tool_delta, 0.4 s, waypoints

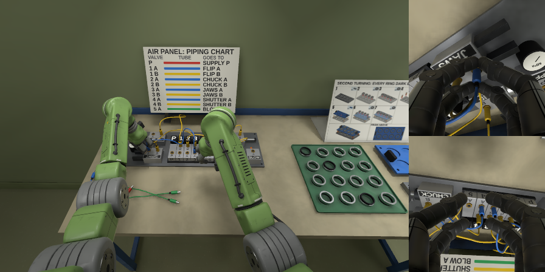R 22 585 464, -6 94 34, -98 0 -18, 21, tips 19 -19 147, 18 18 147, -18 19 146, -18 -19 147. L -260 662 571, 12 98 18, -82 0 57, 0, tips 18 7 146, 18 -5 146, -18 -8 146, -18 8 146. Base. Head 0 46. Camera 743, 0 72 70, 100 0 0

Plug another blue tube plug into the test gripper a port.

R500500500500500500499t500500500i500500500m500500500r500500500 L502500496500501500500t500495498i500507496m500509496r500491496 B500500500
